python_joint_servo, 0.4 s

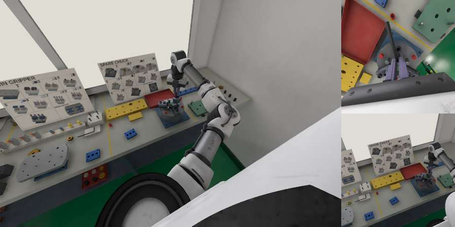R joints 70 85 -74 78 82 -105 50, 748 -321 1006, 0 1 -100, -70 -72 0, 7. Torso joints 684. Base. Head -26 49. Camera 240 -34 1473, 60 -29 -75, -44 -90 0
arm.servo_j([1.216, 1.486, -1.290, 1.354, 1.429, -1.825, 0.877])
arm.gripper.move(0.007)
torso.move(0.684)
base.move(0.000, 0.000, 0.000)
head.move(-0.450, 0.849)

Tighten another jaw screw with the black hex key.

arm.servo_j([1.213, 1.486, -1.290, 1.351, 1.428, -1.828, 0.059])
arm.gripper.move(0.000)
